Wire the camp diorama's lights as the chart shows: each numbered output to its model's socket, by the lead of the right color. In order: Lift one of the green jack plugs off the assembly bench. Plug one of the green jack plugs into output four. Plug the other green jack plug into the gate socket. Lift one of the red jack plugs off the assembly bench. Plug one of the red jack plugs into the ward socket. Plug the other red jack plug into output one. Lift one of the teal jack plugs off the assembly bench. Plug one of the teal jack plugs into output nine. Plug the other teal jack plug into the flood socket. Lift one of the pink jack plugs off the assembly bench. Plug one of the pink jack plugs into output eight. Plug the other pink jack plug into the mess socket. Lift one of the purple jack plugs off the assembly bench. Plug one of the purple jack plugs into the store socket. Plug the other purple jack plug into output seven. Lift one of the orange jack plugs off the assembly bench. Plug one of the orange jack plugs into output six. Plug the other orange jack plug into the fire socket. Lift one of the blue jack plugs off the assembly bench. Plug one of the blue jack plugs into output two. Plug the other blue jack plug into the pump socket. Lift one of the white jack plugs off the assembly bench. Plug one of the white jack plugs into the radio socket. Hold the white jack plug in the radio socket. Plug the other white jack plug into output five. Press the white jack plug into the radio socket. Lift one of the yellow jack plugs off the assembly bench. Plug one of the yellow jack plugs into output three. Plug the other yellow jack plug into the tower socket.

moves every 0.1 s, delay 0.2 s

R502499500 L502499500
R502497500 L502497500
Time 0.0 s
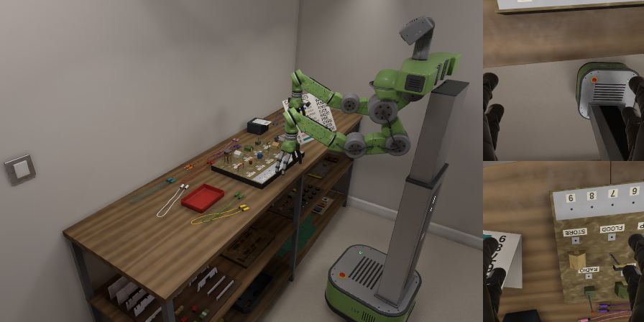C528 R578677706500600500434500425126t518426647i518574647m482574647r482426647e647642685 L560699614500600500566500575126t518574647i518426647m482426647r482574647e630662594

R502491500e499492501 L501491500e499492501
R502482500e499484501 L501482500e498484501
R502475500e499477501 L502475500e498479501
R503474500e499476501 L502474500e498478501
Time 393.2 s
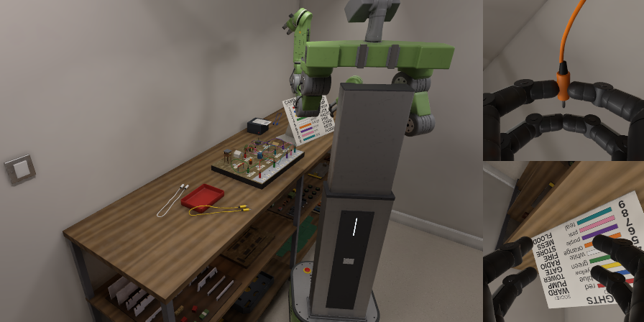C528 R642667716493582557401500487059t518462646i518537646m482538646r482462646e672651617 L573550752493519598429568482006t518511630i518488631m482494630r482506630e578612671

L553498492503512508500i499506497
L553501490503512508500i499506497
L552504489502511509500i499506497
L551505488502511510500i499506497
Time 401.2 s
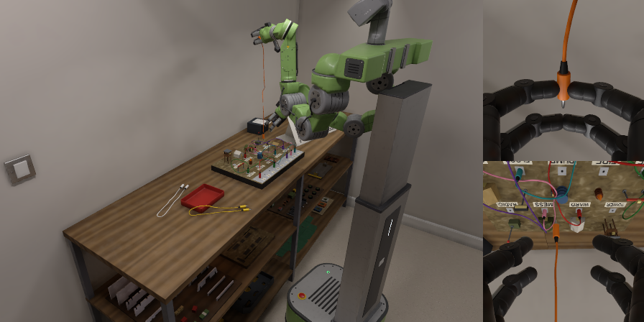C528 R543667669453582533443500418059t518462646i518537646m482538646r482462646e637651626 L521555682453517586420534450006t518511630i518489631m482494630r482506630e559618608

hold
hold
hold
hold
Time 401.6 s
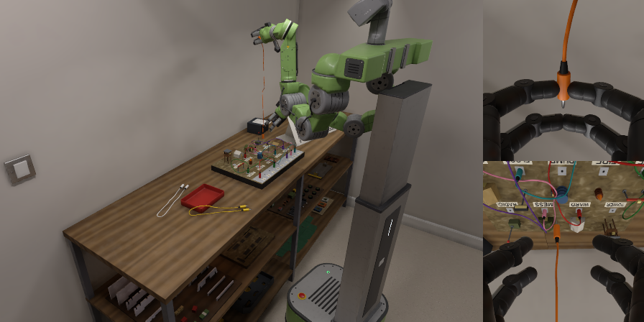C528 R543667669453582533443500418059t518462646i518537646m482538646r482462646e637651626 L521555682453517586420534450006t518511630i518489631m482494630r482506630e559618608

hold
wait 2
R493508506501500501500t500504500i500496500m500496500r500504500
R485517513502500501500t500509500i500491500m500491500r500509500
R482521517503500501500t500512500i500488500m500488500r500512500
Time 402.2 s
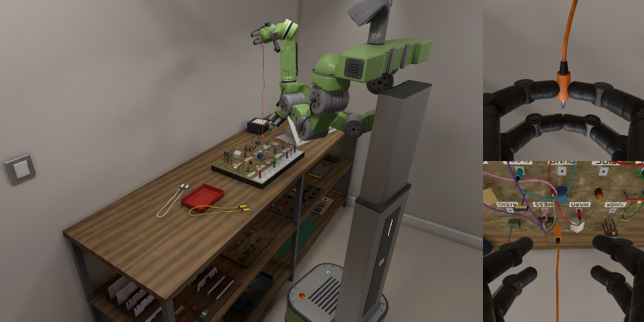C528 R542667669452582533443500418059t518462646i518537646m482538646r482462646e637651626 L521555682453517586420534450006t518511630i518489631m482494630r482506630e559618608

R482520517504500502500t500512500i500488500m500488500r500512500
R482520517504500502500t500502500i500497500m500496500r500504500
R484518515503500502500t500506498i500491498m500491498r500509498
R491510509t500503500i500497500m500497500r500503500
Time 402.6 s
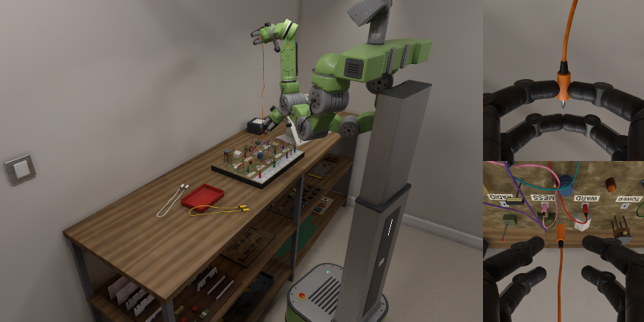C528 R534676677451580536443502418034t518475647i518525646m482526646r482474646e633653628 L521555682453518586420534450006t518511630i518489631m482494630r482506630e559618608

R498503502t500504499i500496499m500496499r500504499
Rt500499501i500501501m500501501r500499501
Rt500501500i500498500m500498500r500502500
Rt500504499i500493498m500493498r500507498
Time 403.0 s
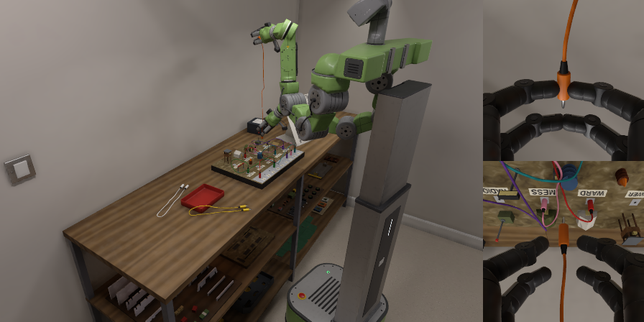C528 R531680680450578537443503418026t518478646i518521646m482521646r482479646e630655629 L521555682453517586420534450006t518511630i518489631m482494630r482506630e559618608

Rt500501500i500499500m500499500r500501500
R499500501t500499501i500502501m500502501r500498501
R496499502
R493499503i500503501
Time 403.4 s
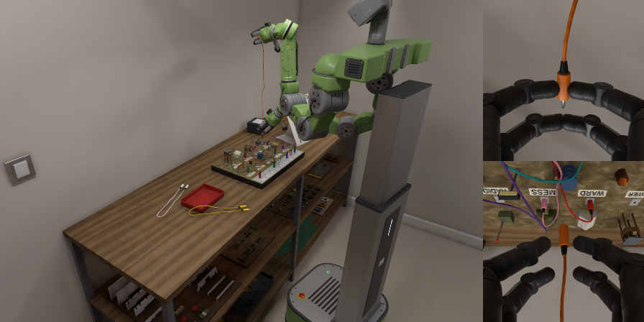C528 R531680680450578537443503418022t518480646i518518645m482518645r482482645e630655629 L521555682453517586420534450006t518511630i518489631m482494630r482506630e559618608

R493498503
R495498502
hold
R500499500
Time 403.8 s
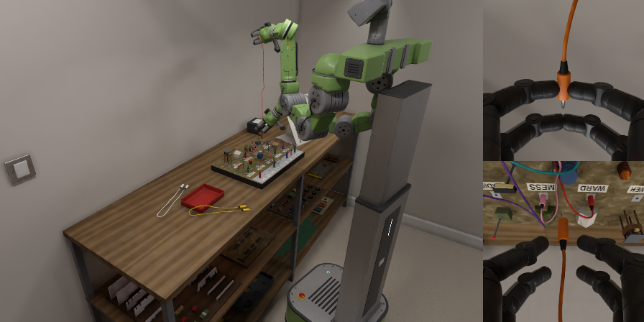C528 R528680682450578537443503418027t518478647i518522646m482521647r482479647e627654630 L521555682453517586420534450006t518511630i518489631m482494630r482506630e559618608

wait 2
R501499498t500505500i500496500m500495500r500505500
hold
Rt500506500i500495500m500495500r500505500
Rt500506500i500495500m500495500r500505500
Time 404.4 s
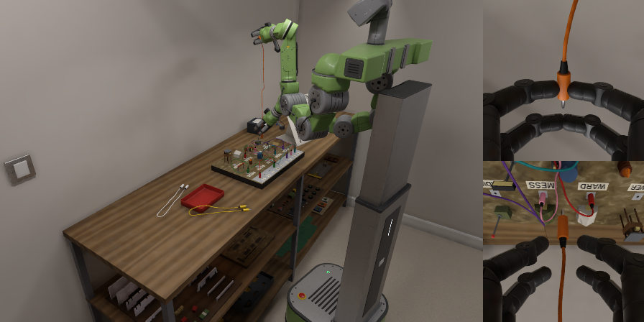C528 R527680682450578537443503418026t518479647i518521646m482521647r482479647e627654631 L521555682453517586420534450006t518511630i518489631m482494630r482506630e559618608

Rt500505500i500495500m500495500r500505500
Rt500505500i500495500m500495500r500505500
Rt500505500i500495500m500495500r500505500
Rt500505500i500495500m500495500r500505500
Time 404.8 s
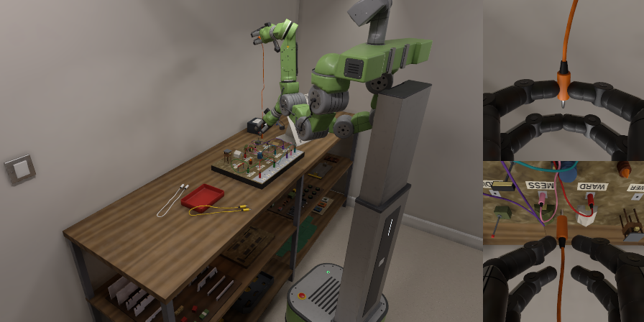C528 R527680682450578537443503418012t518487647i518515646m482515647r482485647e627654630 L521555682453517586420534450006t518511630i518489631m482494630r482506630e559618608

Rt500505500i500495500m500495500r500505500
Rt500501500i500499500m500495500r500505500
Rt500502499i500498499m500499499r500501499
Rt500506497i500492497m500494497r500506497
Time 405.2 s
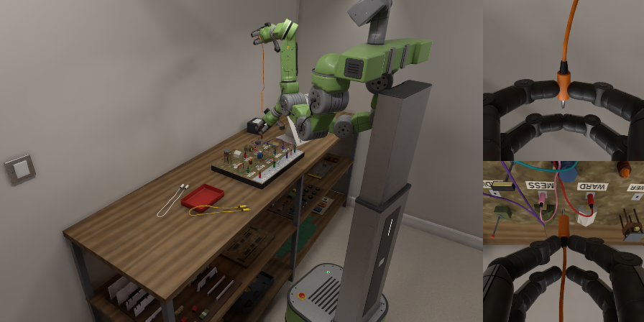C528 R527680682450578537443503418003t518492647i518511647m482509647r482491647e627654630 L521555682453517586420534450006t518511630i518489631m482494630r482506630e559618608

Rt500510496i500487495m500489495r500511495
Rt500511495i500484493m500487494r500513494
hold
R502500498 L500503500
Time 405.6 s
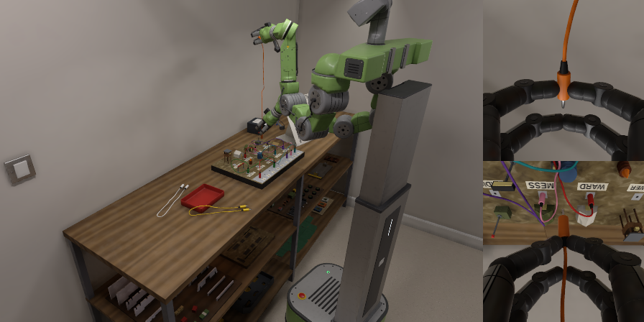C528 R527680682450578537443503418001t518493647i518510647m482506646r482494646e627654630 L521555682453517586420534450006t518511630i518489631m482494630r482506630e559618608

R510504495501501500500 L497521504499502496500
R519507492502503500500 L494541508498504492500
R525506490501504500500 L493550509498505490500
R526503489500505501500 L493551508498505490500
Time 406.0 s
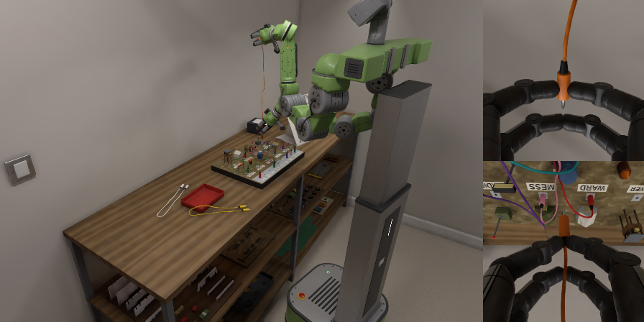C528 R529680681450578538443504418001t518493647i518510647m482506646r482494646e628655630 L521559683454519587421535450006t518511630i518489631m482494630r482506630e559621607

R527500489500505502500 L493551508498505489500
R526498490500505503500 L494551508499505489500
R526500491499506504500 L494552507499504488500
R526503492498506503500 L494553506499504488500
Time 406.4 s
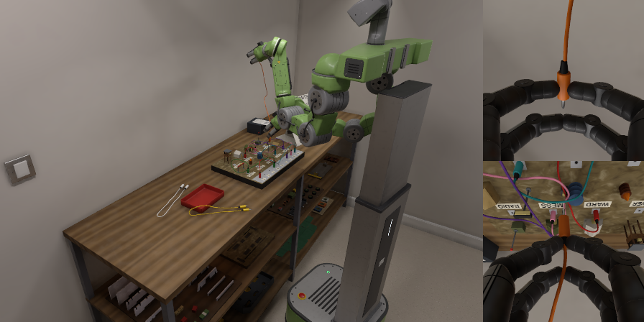C528 R540682677452577542438503422001t518493647i518510647m482506646r482494646e639657625 L517581687464528589423546455006t518511630i518489631m482494630r482506630e557632600

R524508493498506502500 L495552506499504489500
R523513494498506500500 L496553505499503489500
R521517495498505499500 L497553504499502489500
R517519496499504498500 L499552503500502490500
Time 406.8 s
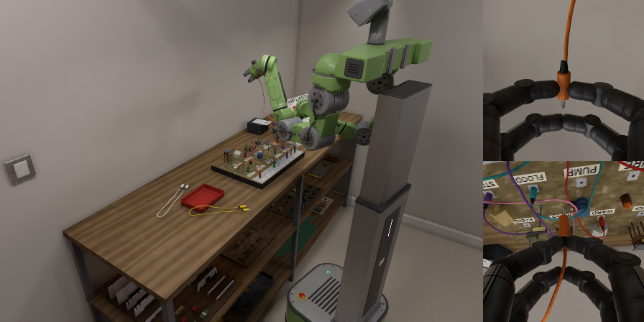C528 R551683674452575544431498428001t518493647i518510647m482506646r482494646e650659621 L515605691475535590430558458006t518511630i518489631m482494630r482506630e557643593

R513522497499503498500 L500553502500502491500
R510525497 L500553501499502491500
R506524498 L501553499499502491500
R503521499 L502553497500502492500
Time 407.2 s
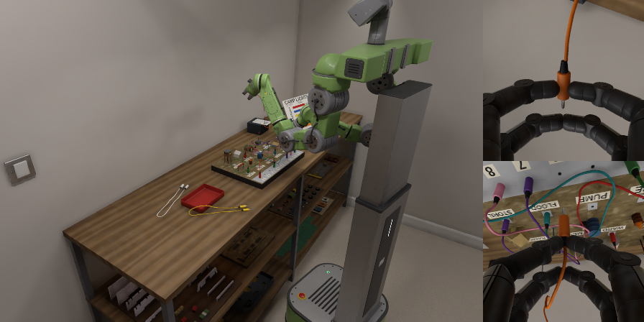C528 R558692672456577546427498432001t518493647i518510647m482506646r482494646e656660619 L514628693483538591438568460006t518511630i518489631m482494630r482506630e559653586

R501515500 L502554494500502493500
R500511500 L503553491499501493500
R500509499 L504552489499500493500
R501508499 L505548488500500494500
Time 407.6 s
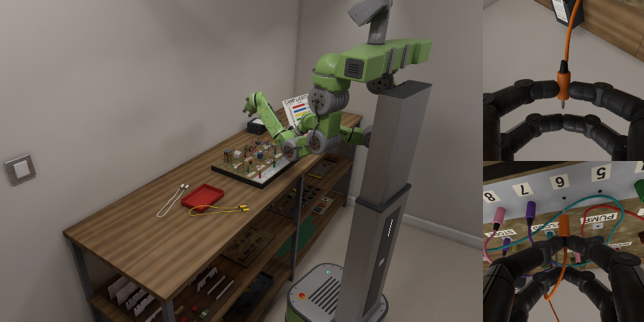C528 R560701672456578545426498432001t518493647i518510647m482506646r482494646e659662618 L515651692491541591446574461006t518511630i518489631m482494630r482506630e562660579

R501504499 L504529492500500496500
L502509497
Li499506497
Li499506497
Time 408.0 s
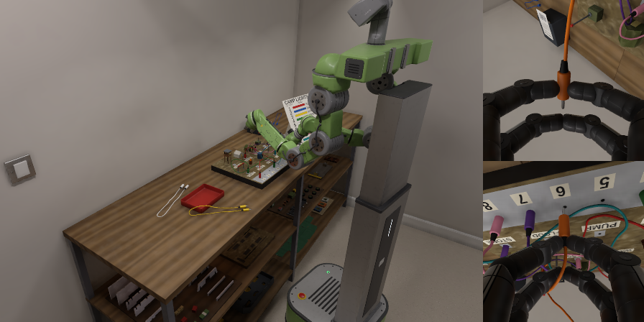C528 R559704672456578545426498432001t518493647i518510647m482506646r482494646e659663618 L516670688494542590453579460006t518511630i518489631m482494630r482506630e566666573

Li499506497
R500500499502500501500 Li499506497
R499501498504500502500
R500502498
R500502499
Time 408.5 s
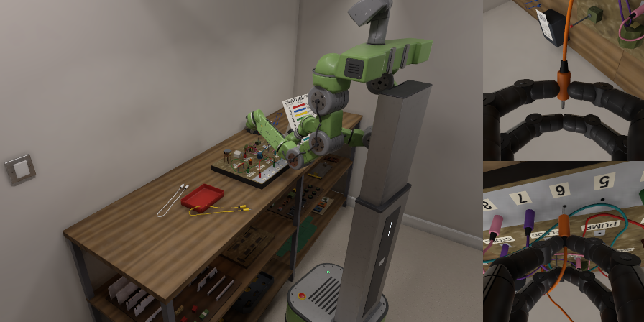C528 R559704672456577546426499432001t518493647i518510647m482506646r482494646e659663618 L516671688494542590453579460006t518511630i518489631m482494630r482506630e566665573

R499504501
R498504503 L500500499
R499505502
R500505500
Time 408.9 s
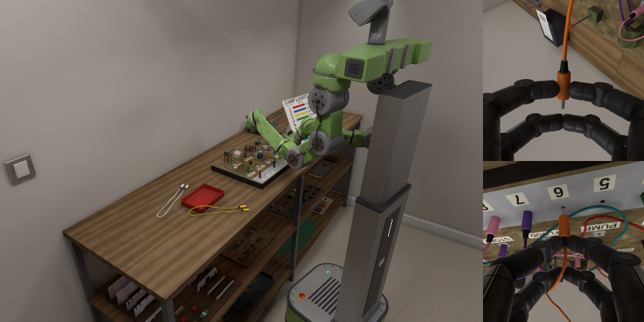C528 R559706672455575548427499432001t518493647i518510647m482506646r482494646e660663618 L516670688494542590453579460006t518511630i518489631m482494630r482506630e566665573

R501503499
hold
hold
hold
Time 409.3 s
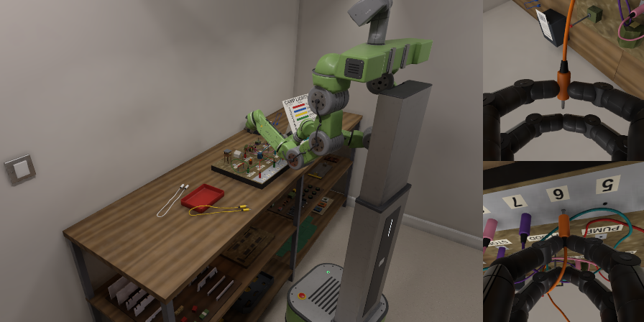C528 R558708673455575548427499432001t518493647i518510647m482506646r482494646e659664618 L516671688494542590453579460006t518511630i518489631m482494630r482506630e566665573

R500502499 Li499506497
R500504499 Li499506497
R500507499 Li499506497
R501507500 Li499506497
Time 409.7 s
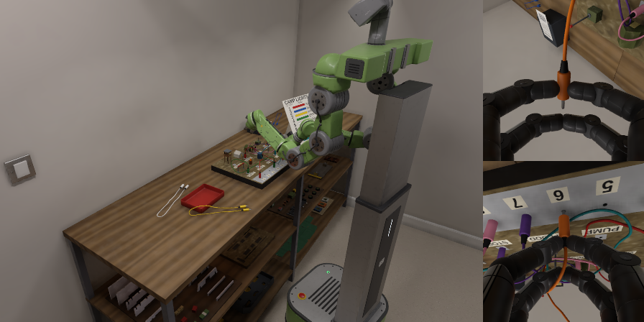C528 R558708673455575548427499432001t518493647i518510647m482506646r482494646e659664618 L516671688494542590453579460006t518511630i518489631m482494630r482506630e566665573

R501509499 Li499506497
R502510499 Li499506497
R502509499 Li499506497
Li499506497
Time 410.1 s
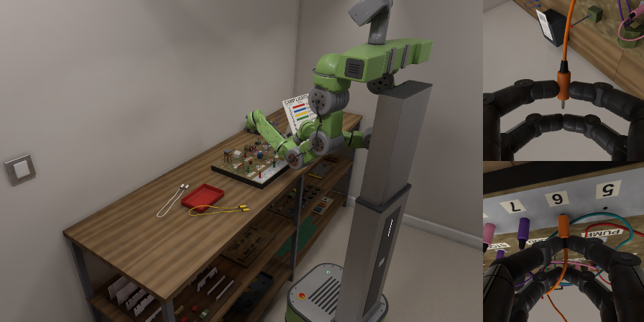C528 R558709673455575548426499432001t518493647i518510647m482506646r482494646e659664618 L516670688494542590453579460006t518511630i518489631m482494630r482506630e566665573

R501506500 Li499506497
Li499506497
Li499506497
Re500508500 Li498506496e500499500
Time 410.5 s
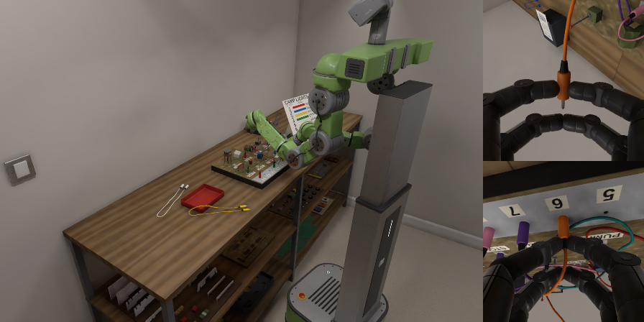C528 R558710673455575548427499432001t518493646i518510646m482506646r482494646e659664618 L516671688494542590453579460006t518511630i518489631m482494630r482506630e566665573

Li498506496
Li498506497
Li498506497
Li498506497
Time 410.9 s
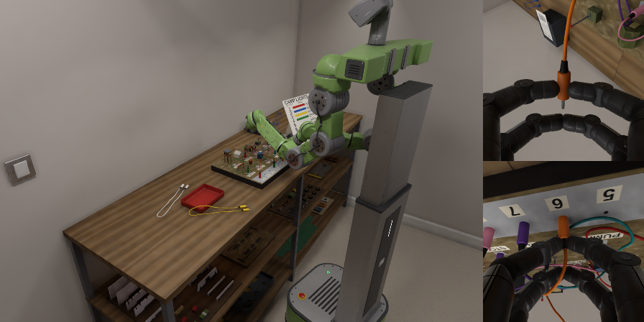C528 R558710673455575548427499432001t517493647i518510646m482506646r482494646e659666618 L516671688494542590453579460006t518511630i518489630m482494630r482506630e566665573

Rt501510496i500486494m500489495r500511495 Li498506497
R501503499t501498499i500498498m500502499r500498499 Li498506497
R502501499t501478501i500519501m500523502r500477502 Li498506497
R502499498t501466500i500532500m500532501r500468501 Li498506497
R503495497t500469500i500534500m500533501r500467501 Li498506497
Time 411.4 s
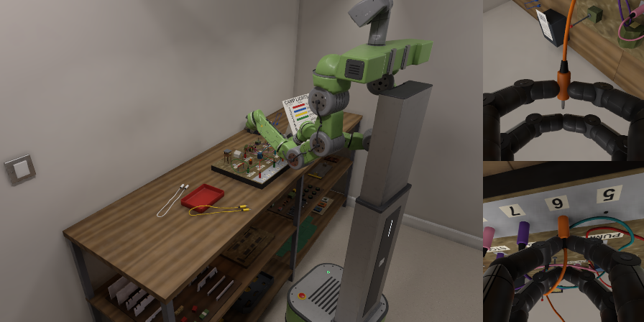C528 R558710673455575548427499432001t518493647i518510646m482506646r482494646e659666618 L516670688494542590453579460006t518511630i518489630m482494630r482506630e566665573

R505491494t500482499i500520499 Li498506497
R509491491 Li498506497
R512490488i500501500 Li498506497
R512488487m500502500 Li498506497
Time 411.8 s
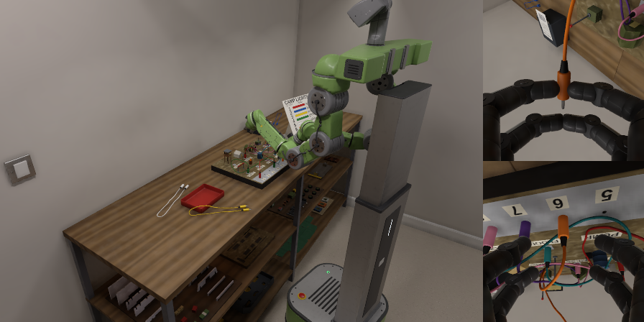C528 R559709672455575548427499432067t518459647i518542646m482539647r482462647e660666617 L516671688494542590453579460006t518511630i518489630m482494630r482506630e566665573

R512485487 Li498506497
R511480488r500499500 Li498506497
R509469490 Li498506497
R505460494 Li498506497
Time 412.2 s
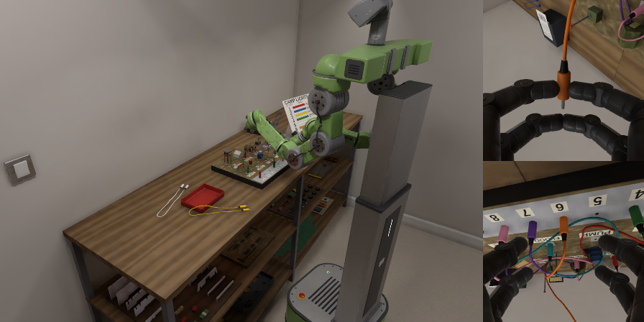C528 R564704666455575548427499432070t518457647i518543646m482543647r482458647e666664616 L516670688494542590453579460006t518511630i518489630m482494630r482506630e566665573

R501459501497503502500 Li498506497
R497463509493508505500 Li498506497
R494469516490512508500 Li498506497
R492475520487515511500 Li498506497
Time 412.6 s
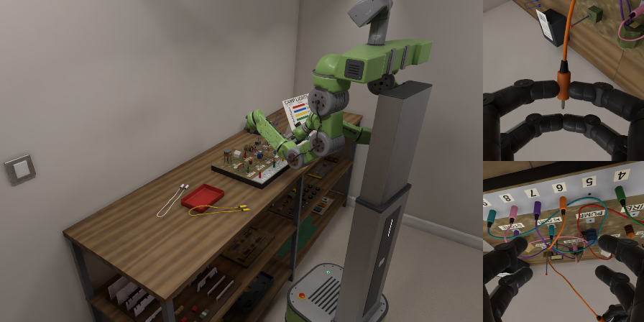C528 R566689664455575548425497433070t518457647i518543646m482543647r482457647e667660616 L516671688494542590453579460006t518511630i518489630m482494630r482506630e566665573

R493480521485515513500 Li498506497
R495482520485514514500 Li498506497
R498485518485513514500 Li498506497
R499486515484513514500 Lt501497498i498506497
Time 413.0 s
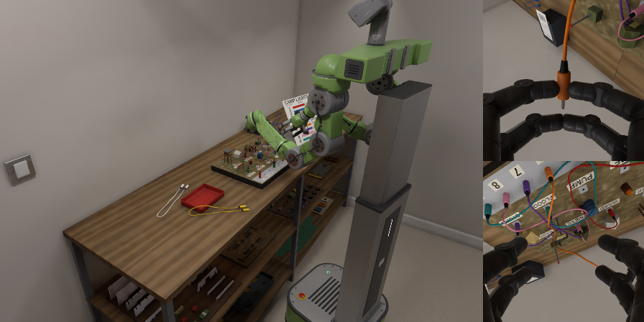C528 R563678672452577542416474452070t518457647i518543646m482543647r482457647e659658617 L516671688494542590453579460006t518511630i518489630m482494630r482506630e566665573

R500490512484512514500 Li498506497
R501492509484511514500 Li498506497
R502494506483511515500 Li498506497
R502495504483511515500 Li498506497
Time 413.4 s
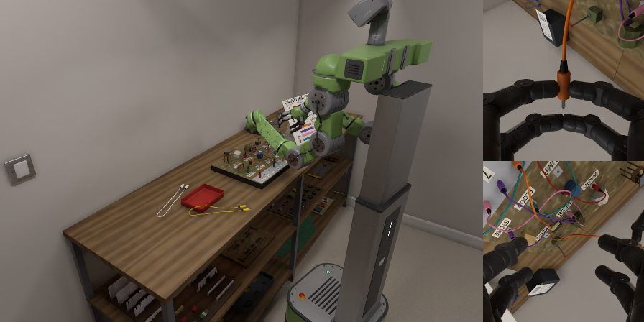C528 R562672679444575534417448478070t518457647i518543646m482543647r482457647e655656619 L516671688494542590453579460006t519511630i518489630m482494630r482506630e566665573

R502497502483510515500 Li498506497
R502497500482510514500 Li498506497
R502498499482509514500 Li498506497
R501498498482509515500 Li498506497
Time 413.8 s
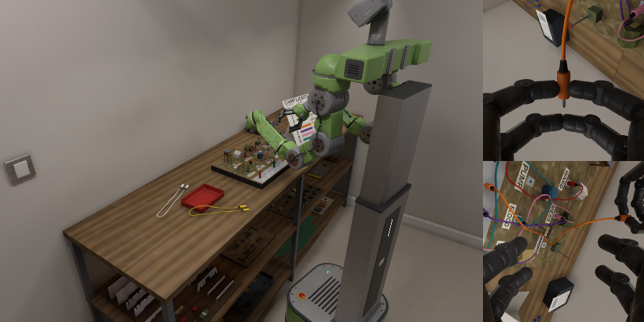C528 R562670681432569525430429506070t518457647i518543646m482543647r482457647e657656617 L516671688494542590453579460006t519511630i518489630m482494630r482506630e566665573

R501499498482509515500 Li498506497
R500498498482509514500 Li498506497
R500498497482509513500 Li498506497
R499498497481509513500 Li498506497
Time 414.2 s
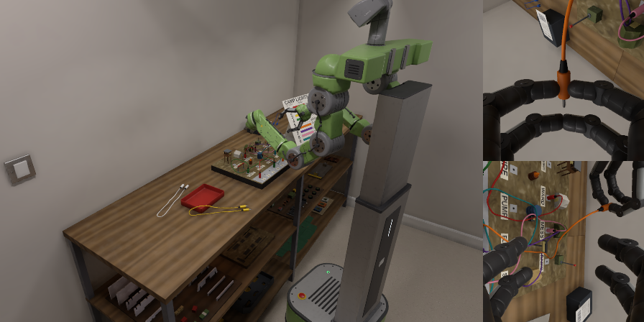C528 R562669680422560517449422536070t518457647i518543646m482543647r482457647e659656614 L516671688494542590453579460006t519511630i518489630m482494630r482506630e566665573

R499499498481509514500 Li498506497
R498498499481509514500 Li498506497
R497498501481509513500 Li498506497
R496500501481509513500 Li499506497
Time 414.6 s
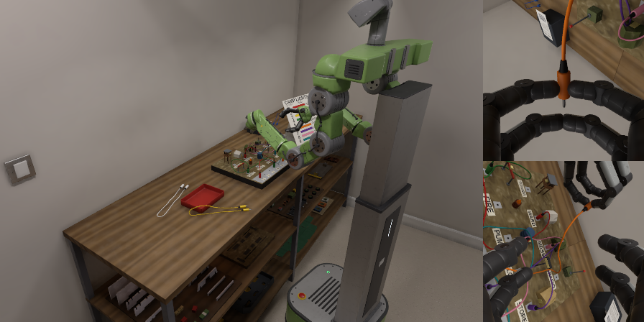C528 R561668680413548513470428563070t518457647i518543646m482543647r482457647e660657611 L516671688494542590453579460006t519511630i518489630m482494630r482506630e566665573

R496501504480509512500 Li499506497
R500499499500500500500 Li499506497
Li499506497
Li499506497
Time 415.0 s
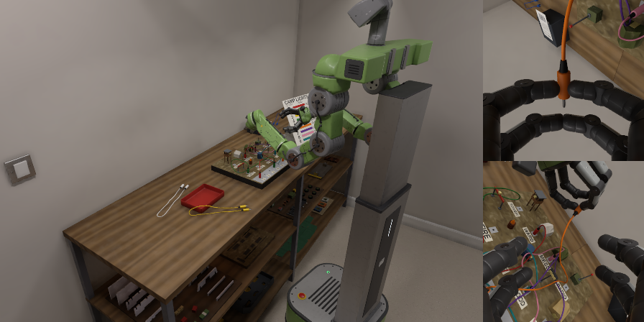C528 R560667680409541512482437576070t518457647i518543646m482543647r482457647e661657610 L516671688494542590453579460006t519511630i518489630m482494630r482506630e566665573

R501500499
hold
R496504501499502500500
R485517506498506499500
R478524509495509500500
R484518510489511503500
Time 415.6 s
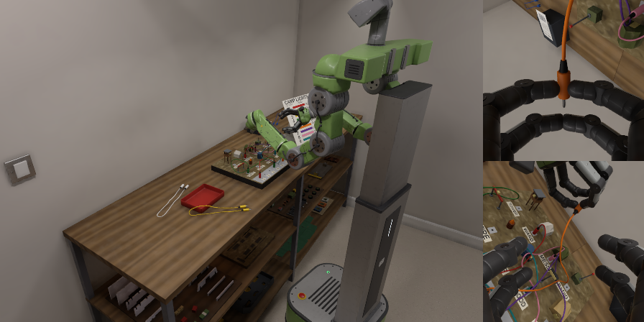C528 R558669680410541514484438577070t518457647i518543646m482543647r482457647e661657611 L516671688494542590453579460006t519511630i518489630m482494630r482506630e566665573

R492509510484511506500
R497502510481509508500
R498498508480508509500
R497495507480507509500
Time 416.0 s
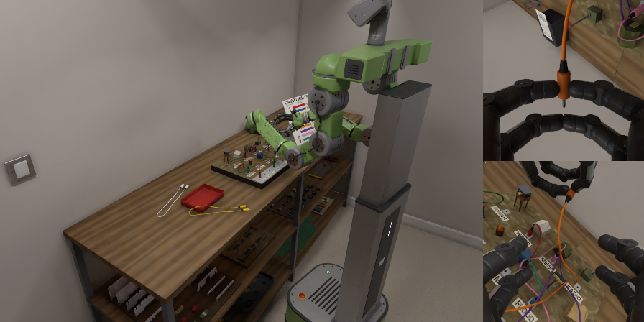C528 R551676685410539520499453588070t518457647i518543646m482543647r482457647e659659615 L516671688494543590453579460006t519511630i518489630m482494630r482506630e566665573

R495494506481506509500
R493492505481505510500
R489490503480503511500
R484489501480502512500
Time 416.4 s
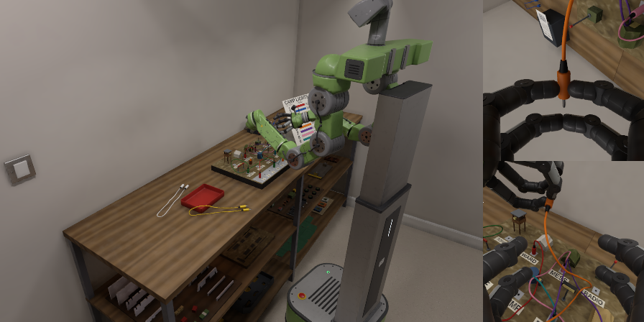C528 R550674688408534518511479597070t518457647i518543646m482543647r482457647e656659617 L516671688494542590453579460006t519511630i518489630m482494630r482506630e566665573

R477488498482501512500
R466488492484499511500
R465489489487498509500
R480493493493499505500
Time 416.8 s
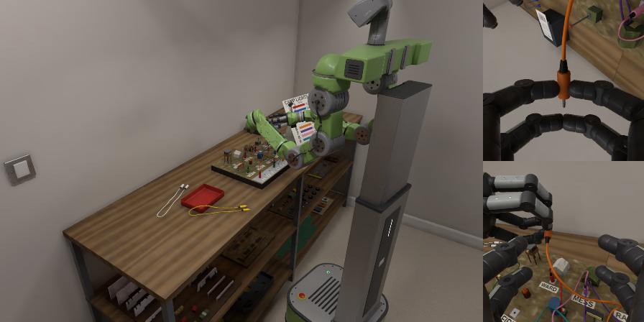C528 R541669689403521512515514598070t518457647i518543646m482543647r482457647e652659622 L516671688494542590453579460006t519511630i518489630m482494630r482506630e566665573

hold
Lt499496498i500507496m500507496r500493496
Lt499495497i500508495m500508495r500492495
R499500498500500499500t500505500i500495500m500496500r500504500 Lt500494496i500510494m500510494r500490494
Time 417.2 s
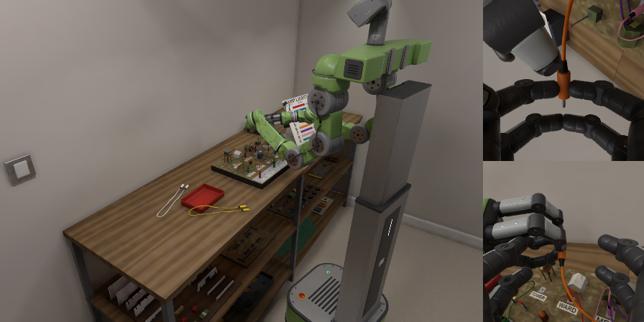C528 R533667687402516509513523596070t518457647i518543646m482543647r482457647e649659625 L516671688495542590453579460006t519511630i518489630m482494630r482506630e566665573

R496504497500500497500t500510500i500490500m500490500r500510500 Lt500493496i500511493m500511493r500489493
R493508497500501497500t500512500i500488500m500488500r500512500 Lt500492495i500512492m500512492r500488492
R493511496500501497500t500512500i500488500m500488500r500512500 Lt500494497i500509495m500509495r500491495
R494513496500500498500t500512500i500488500m500488500r500512500 Lt500497498i500505497m500505497r500495497
